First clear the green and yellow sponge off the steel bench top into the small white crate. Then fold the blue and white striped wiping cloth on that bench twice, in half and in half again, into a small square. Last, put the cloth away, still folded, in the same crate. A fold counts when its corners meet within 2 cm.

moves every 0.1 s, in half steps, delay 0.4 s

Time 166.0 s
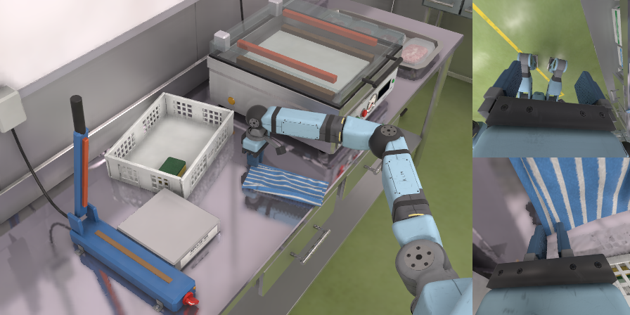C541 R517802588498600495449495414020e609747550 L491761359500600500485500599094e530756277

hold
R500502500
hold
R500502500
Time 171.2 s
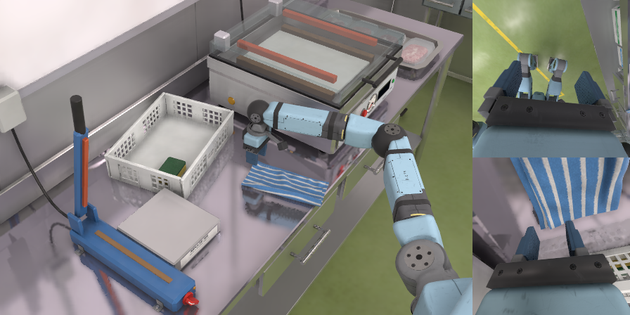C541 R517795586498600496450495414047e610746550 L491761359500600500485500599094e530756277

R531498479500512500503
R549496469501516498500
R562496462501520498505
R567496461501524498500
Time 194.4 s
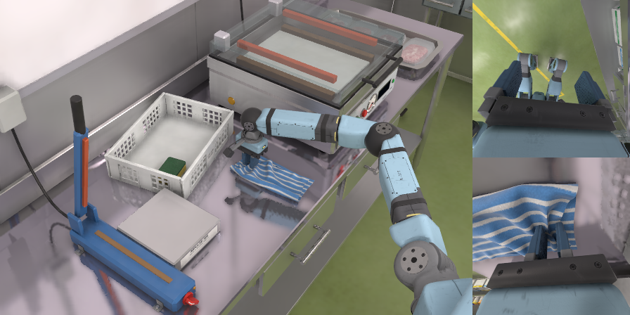C541 R513802588499600500420499561019e605745550 L491760359500600500485500599094e530757277

R495506504500500500503
hold
R497506501
hold
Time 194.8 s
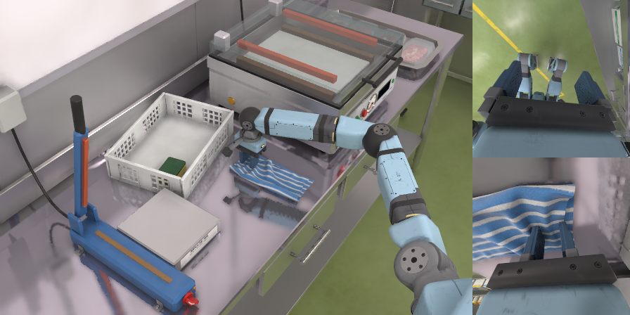C541 R511802588499600500420499560029e604746550 L491760359500600500485500599094e530757277

R499508502
hold
hold
R499496502500500500505
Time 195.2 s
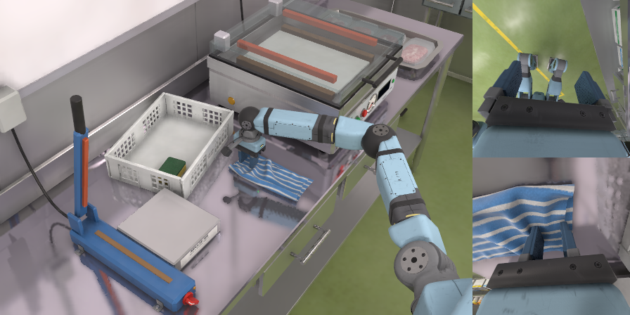C541 R511802589499600500420499560032e603746550 L491760359500600500485500599094e530757277

R500486500500500500508
R504476498
R513470494501498498509
R525474489
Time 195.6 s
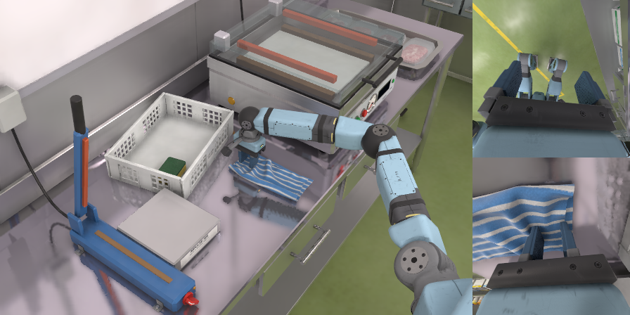C541 R511802589499600500420499560032e603746550 L491760359500600500485500599094e530757277

R537480485498498499508
R545486483
R546490481498500499507
R547496479
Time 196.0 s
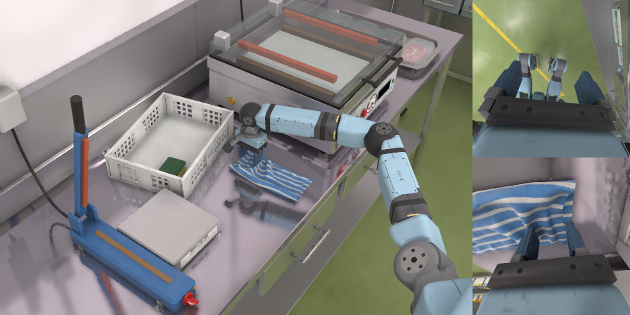C541 R513797588500600501420499560049e605745550 L491761359500600500485500599094e530757278

R549504480498500499507
R548508482
R540512484500500500503
R524520491
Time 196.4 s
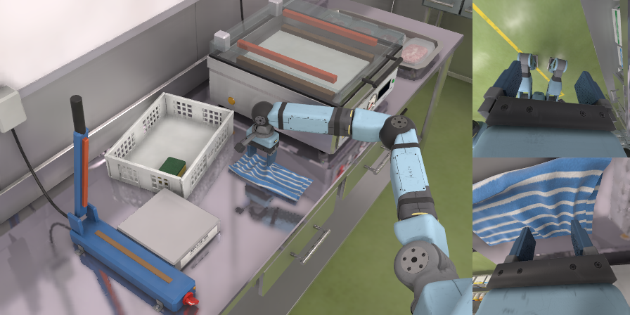C541 R523794584501600500419500559064e614738549 L491760359500600500485500599094e530757277

R509526496
R503528499
R500524500
R500514500
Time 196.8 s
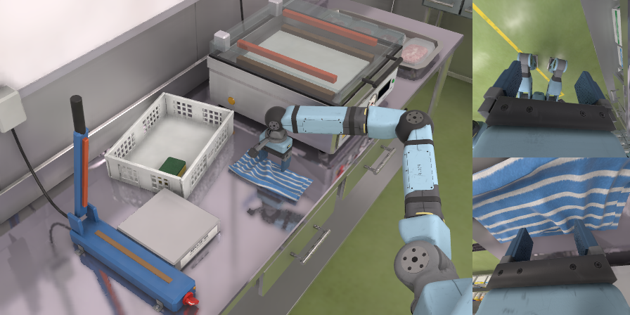C541 R532796580500600500419500559073e624731547 L491760359500600500485500599094e530757277

hold
hold
R500502500
R500504500
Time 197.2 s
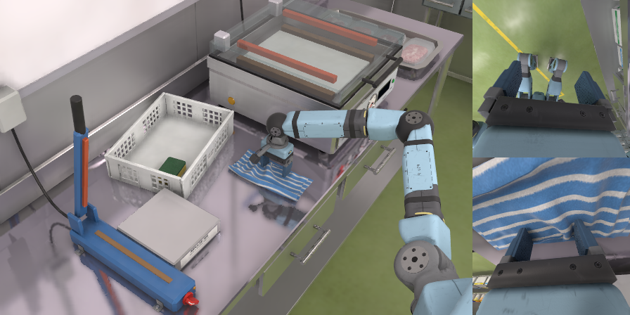C541 R533802580501600500419501559073e624732547 L491761359500600500485500599094e530757278

R500506500
hold
hold
hold
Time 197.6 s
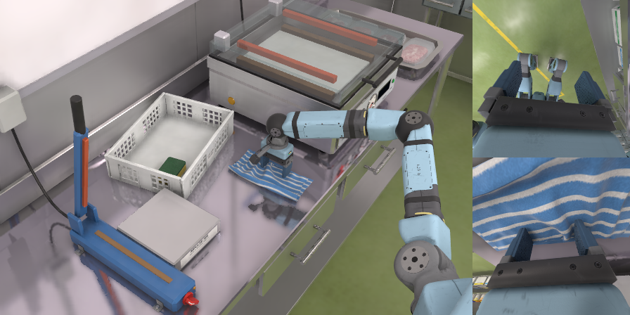C541 R533802580501600500419500559073e624732547 L491760359500600500485500599094e530757277

R500508500
hold
hold
R500508500498500499506
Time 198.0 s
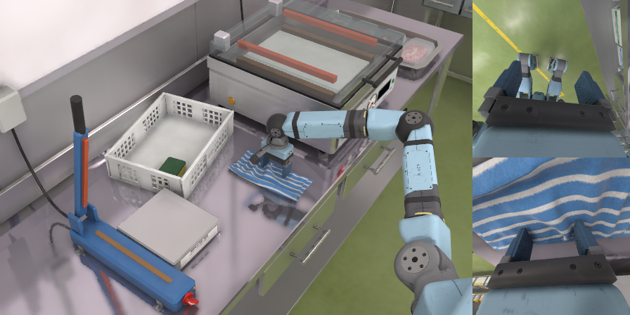C541 R533802580500600500420500559073e624732547 L491760359500600500485500599094e530757277

R503508499
R505508496498498499511
R506508494
R505508496498500499505
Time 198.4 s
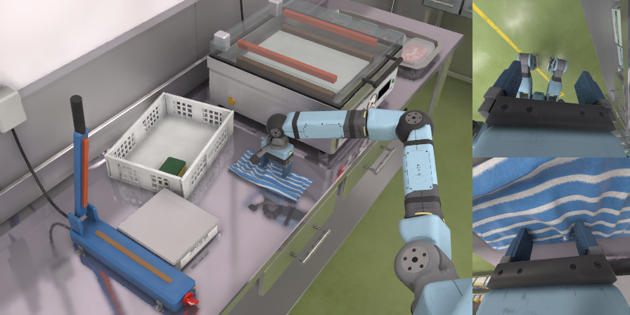C541 R533802580500600500420500559073e624732547 L491761359500600500485500599094e530757277

R505508496
R504508498499500497505
R505508499
R505508499
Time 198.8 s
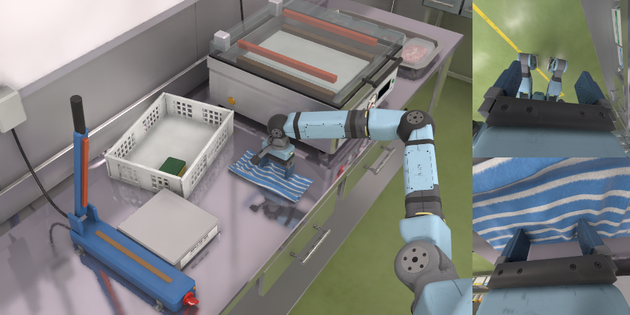C541 R534802579500600500419500559088e625731546 L491760359500600500485500599094e530757277

R504508498497500498500
hold
hold
R500496500
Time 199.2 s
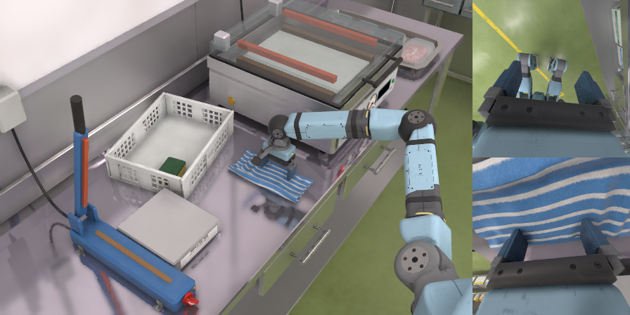C541 R535802579501600500419500559094e625731546 L491761359500600500485500599094e530757277

R500484500498500499493
R496474502
R490470506500500500482
R475480515
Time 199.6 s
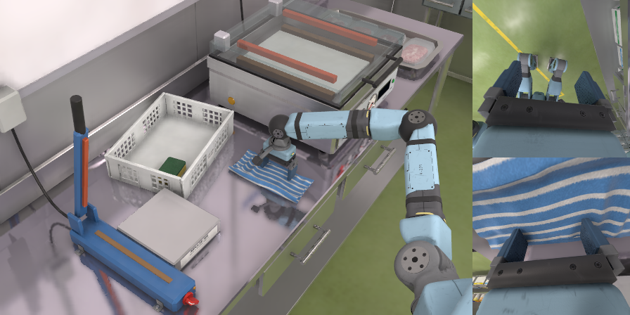C541 R535802578501600500419501559094e626730546 L491760359500600500485500599094e530757277

R461488523500502500490
R453492528
R450494529500500500490
R449498528
